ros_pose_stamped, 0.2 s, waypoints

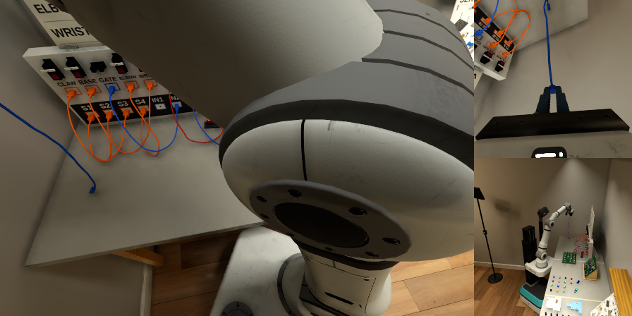R 57 631 393, -14 62 -77, -98 -22 0, 11. Base. Head 21 56. Camera -10 176 498, 52 20 -83, 36 -93 0
pose: {position: {x: 0.0569, y: 0.6314, z: 0.3934}, orientation: {x: -0.735, y: 0.589, z: 0.262, w: 0.210}}
gripper: {position: 0.0109}
base: {forward: 0.0000, left: 0.0000, turn_left: 0.000}
head: {pan: 0.365, tilt: 0.976}

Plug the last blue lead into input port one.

pose: {position: {x: 0.0781, y: 0.6229, z: 0.3893}, orientation: {x: -0.678, y: 0.656, z: 0.240, w: 0.228}}
gripper: {position: 0.0000}
base: {forward: 0.0002, left: 0.0001, turn_left: 0.000}
